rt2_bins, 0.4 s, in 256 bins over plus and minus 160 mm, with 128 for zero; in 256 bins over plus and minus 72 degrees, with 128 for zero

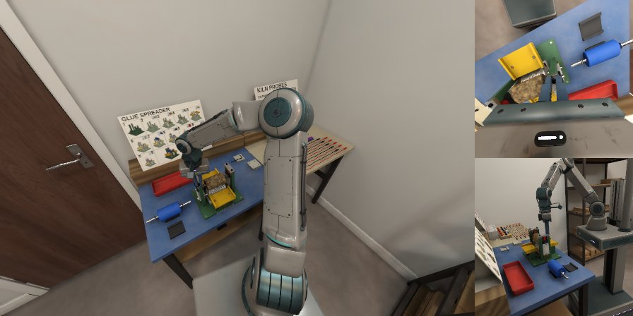R 490 132 992, 1 0 -100, 12 99 0, 9. Base. Camera 2 123 1542, 71 -25 -66, -33 -94 0

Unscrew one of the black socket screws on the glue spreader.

0 128 128 128 128 128 73 200 128 128 128
